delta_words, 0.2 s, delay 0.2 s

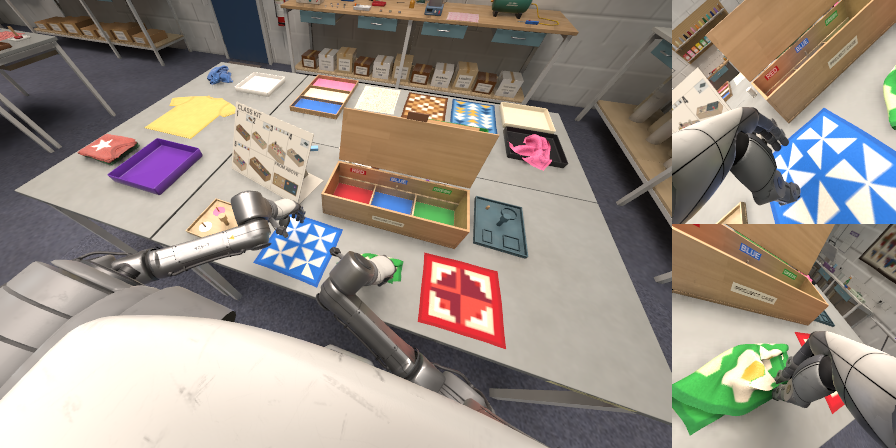R 122 680 276, 0 100 0, 85 -1 52, 0, tips 17 40 136, 25 54 136, 7 54 137, -12 51 131. L -148 640 443, 0 100 0, -50 0 -86, 59, tips 12 -13 134, 25 -88 136, 7 -88 135, -11 -89 132. Base. Head 20 54. Camera 743, 0 82 58, 100 0 0

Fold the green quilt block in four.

R right 1 up 2 ccw 2t503524491i497489496m499492495r500500500 L near 1 tipaway 0 open 1t500500500i500500500m500500500r500500500 B500500500
